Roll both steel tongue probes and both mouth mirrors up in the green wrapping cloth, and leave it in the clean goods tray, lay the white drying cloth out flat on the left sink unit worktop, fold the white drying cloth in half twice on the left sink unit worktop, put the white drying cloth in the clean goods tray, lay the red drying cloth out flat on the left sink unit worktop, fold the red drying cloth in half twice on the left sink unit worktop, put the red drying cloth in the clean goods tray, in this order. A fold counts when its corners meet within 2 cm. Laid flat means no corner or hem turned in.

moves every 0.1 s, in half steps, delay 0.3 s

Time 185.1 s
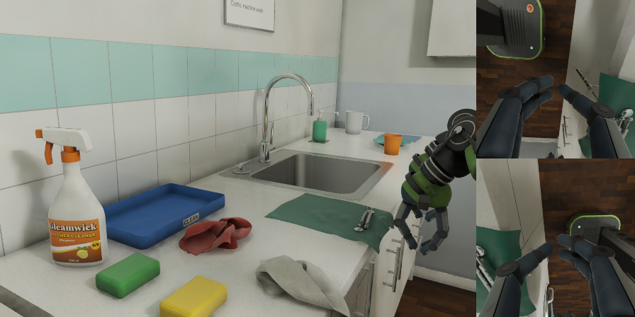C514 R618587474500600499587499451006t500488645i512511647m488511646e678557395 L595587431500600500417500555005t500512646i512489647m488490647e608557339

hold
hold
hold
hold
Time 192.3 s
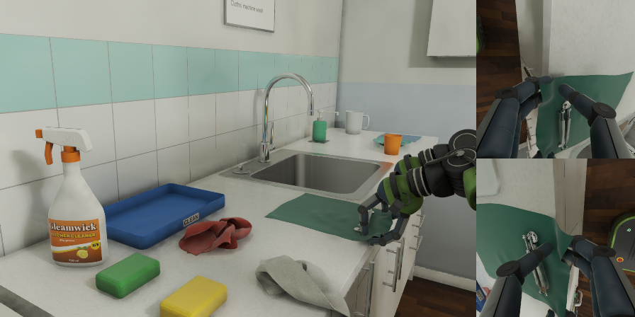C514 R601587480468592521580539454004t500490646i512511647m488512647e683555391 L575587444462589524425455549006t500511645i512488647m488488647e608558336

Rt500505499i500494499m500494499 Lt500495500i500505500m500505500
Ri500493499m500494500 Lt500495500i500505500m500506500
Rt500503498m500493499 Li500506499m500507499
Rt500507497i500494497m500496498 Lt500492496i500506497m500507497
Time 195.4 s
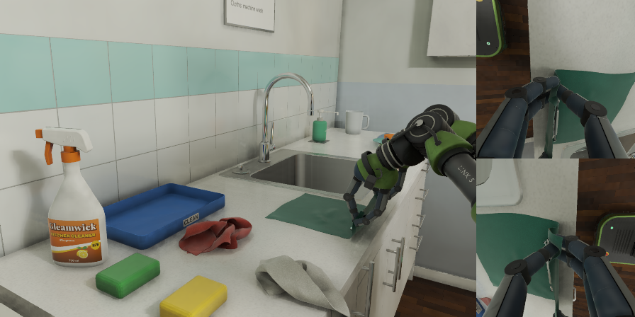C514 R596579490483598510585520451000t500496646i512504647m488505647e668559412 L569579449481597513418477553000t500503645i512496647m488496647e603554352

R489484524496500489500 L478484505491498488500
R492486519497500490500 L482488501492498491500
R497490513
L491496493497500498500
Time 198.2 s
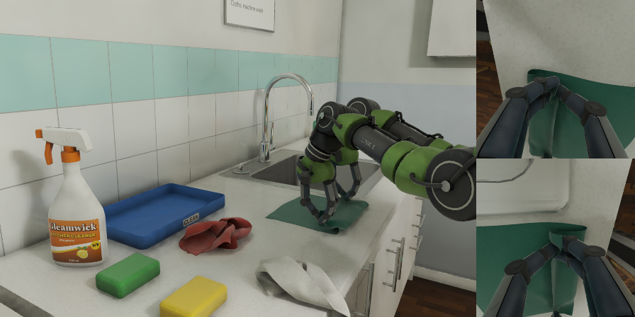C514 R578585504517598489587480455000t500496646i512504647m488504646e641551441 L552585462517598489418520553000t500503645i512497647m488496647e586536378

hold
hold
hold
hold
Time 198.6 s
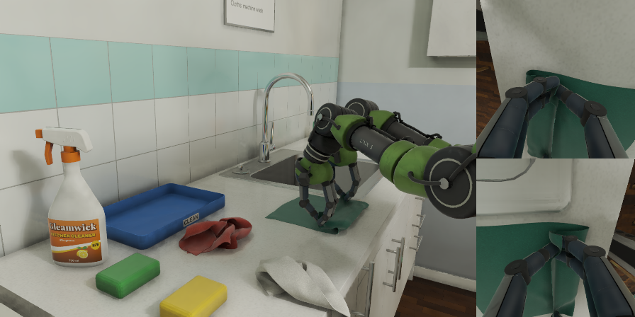C514 R578585504517598489587480455000t500496646i512504647m488504646e641551441 L551586462517598489418521553000t500503645i512497647m488496647e586536378

R503504502503498502500 L497502495502500504500
R502506501503498505500t500525484i500480489 L496504499502500507500t500476486
R495506506507498508500t500516490i500488493m500490494 L488504503505500509500t500485490i500511493m500512493
R487504510507500508500t500506496i500495497m500496498 L482504506504500511500t500495496i500504497m500505497
R482502514508500509500t500489499i500510499m500510500 L475502509506500512500t500512500i500490500m500490500
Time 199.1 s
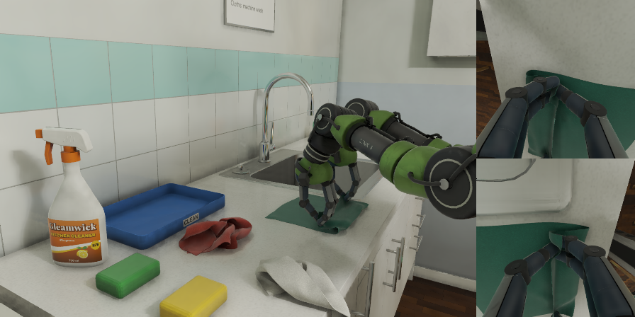C514 R578586504517598489587480455000t500496646i512504647m488504646e641551441 L551586463517598489418520553000t500503645i512497647m488496647e586537378

R478500515508500509500t500495500i500503500m500503501 L471502510506500512500t500506501i500496501m500497500
R475500516507500511500t500487500i500512500m500513501 L470500512507500511500t500514501i500487501m500489500
R473498515507500511500t500495500i500505500m500505501 L472496516507500511500t500506500i500495500m500496500
R470490515507500511500t500488500i500512500m500512500 L471486518509500512500t500512500i500488500m500489500
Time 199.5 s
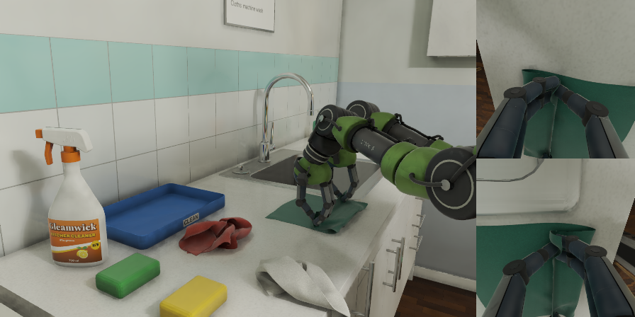C514 R575587506512599493588486455000t500492645i512507646m488507646e641551441 L548587464511599492417514554000t500507645i512493646m488492647e586536378

R469480516509500512500t500497500i500504500m500503500 L467476520509500512500t500502500i500497500m500497500
R468472518509500512500t500490500i500510500m500510500 L464470523509500512500t500509500i500490500m500490500
R465468521509500512500t500497500i500504500m500504500 L462474526507500511500t500503500i500496500m500496500
R460480527t500489500i500511500m500512500 L459488536t500511500i500489500m500488500
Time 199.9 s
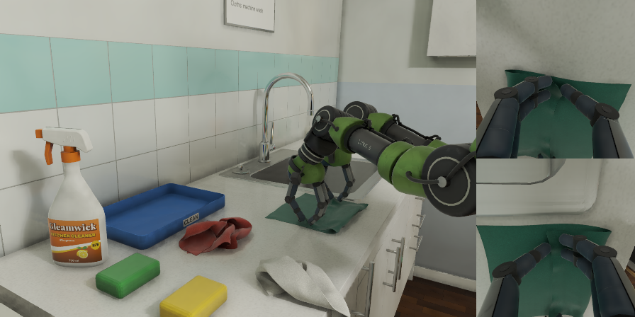C514 R571586509507600496589492454017t500482645i512516647m488516647e640551442 L543586468505600496416507554018t500518645i512484647m488484647e585535379

R457496532t500497500i500504500m500504500 L458500543502502504500t500503500i500497500m500497500
R460508532t500490500i500510500m500510500 L462506541t500510500i500490500m500490500
R468510528t500489500i500511500m500511500 L471506533t500511500i500488500m500489500
L482504519502502501500i500489500
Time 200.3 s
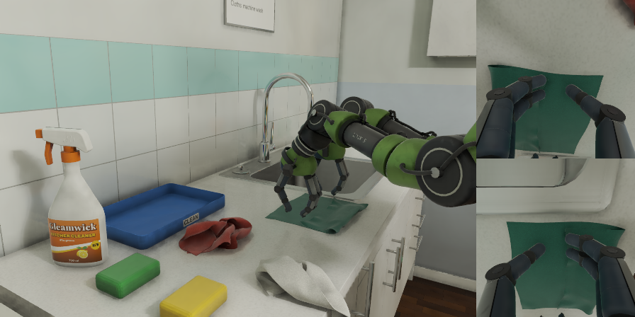C514 R565582513501600500589499454034t500474646i512524647m488525647e637549445 L537583473500600499416501555033t500526646i512476647m488475647e582530384

R491500505
R498496499
hold
hold
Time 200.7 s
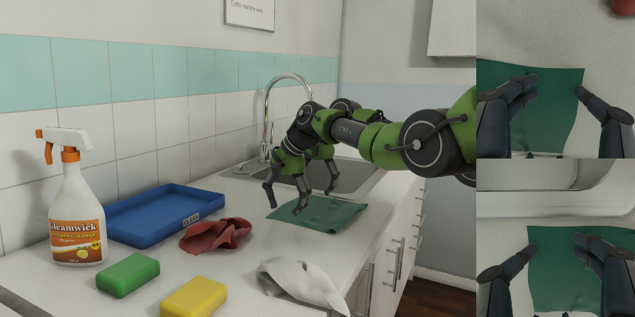C514 R560584518501600500589499454055t500463646i512535647m488535647e634546448 L532584479500600499417500556054t500536646i512465647m488465647e580524389

hold
R501510496499502502500 L502508497501500498500
R502518494 L504516495
R503524492499502502500 L505522494
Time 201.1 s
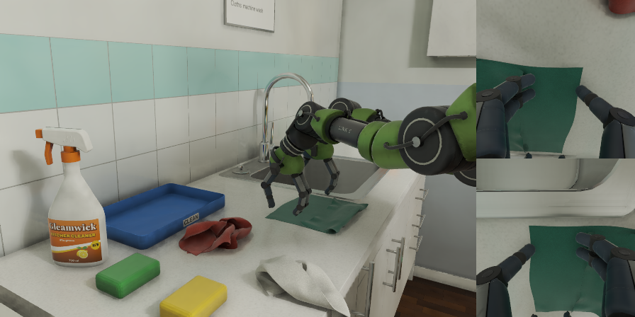C514 R560584518501600501589500454057t500462646i512536647m488537647e634546448 L532584479499600499417500556057t500538646i512463647m488464647e579524389

R502520494 L504520495
R502512497
R501506498 L501506496
hold
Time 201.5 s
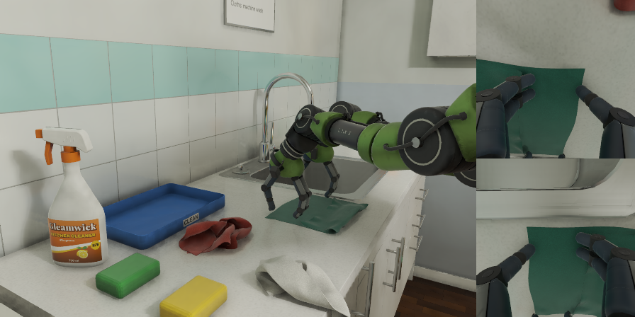C514 R560587517500600500589500453058t500462646i512536647m488537647e634547447 L532587479500600500417500556057t500538646i512463647m488464647e580524389

hold
hold
hold
hold
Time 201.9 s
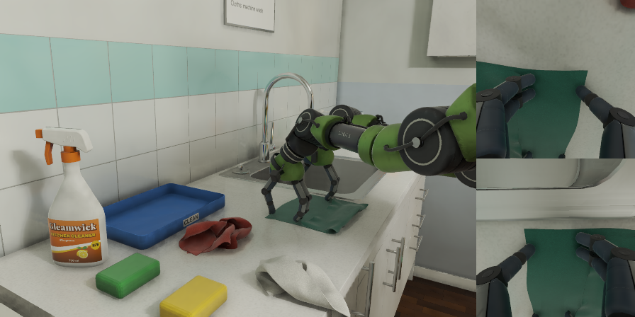C514 R560588517500600500588500453058t500462646i512536647m488537647e635547447 L532588479500600500417500556057t500538646i512463647m488464647e580524389

hold
L501496496
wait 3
L501500496
R501502496 L502504497
R501504496502502501500 L502506497
R501506496
hold
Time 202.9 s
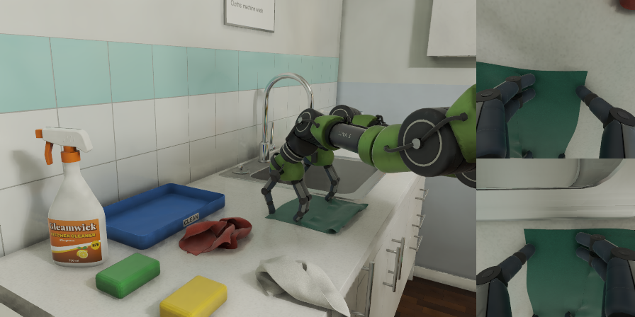C514 R560588517500600500588500453058t500462646i512536647m488537647e635547447 L532588478500600500417500556057t500538646i512463647m488464647e580524388

Ri500501500
hold
L500502497i500499500
Lm500499500
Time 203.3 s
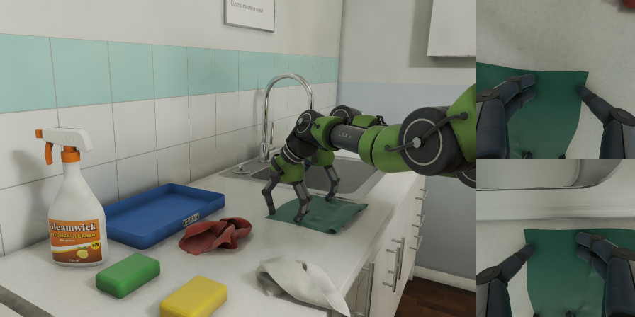C514 R560589517500600500588500453057t500462646i512536646m488537646e635547447 L532589478500600500417500556057t500538646i512463647m488464647e579524389

R501504496 Lt500501500
hold
Ri500501501
hold
Rt500503500i500498500m500498500 L502502497503500500500t500497500i500502500m500502500
R505504494t500510498i500493499m500492499 L505502494t500490498i500507499m500508499
R508506493t500518496i500486498m500486498 L508502493t500482496i500514498m500514498
R509504492t500525493i500480496m500479496 L509502492t500474493i500521496m500521496
R509504492500498500500t500522493i500480496m500480496 L509500492t500477493i500520496m500520496
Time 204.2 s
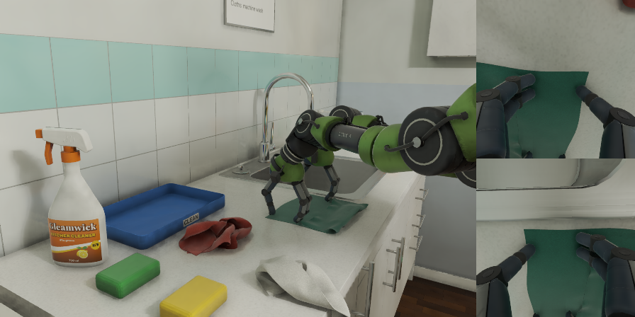C514 R560589517500600500588500453054t500465645i512535646m488536646e635547447 L532589478500600500417500556054t500535645i512464646m488465647e580524388

R509502492t500515496i500485497m500485497 L507500491t500485496i500515497
R511500493t500507499i500491499m500491499 L509498492t500494500i500509499m500508499
R511500493500500500500t500500503i500497501m500497501 L510500490t500516507i500490504m500490504
R511502493t500497504i500500502m500500502 L509500492t500514507i500491504m500491504
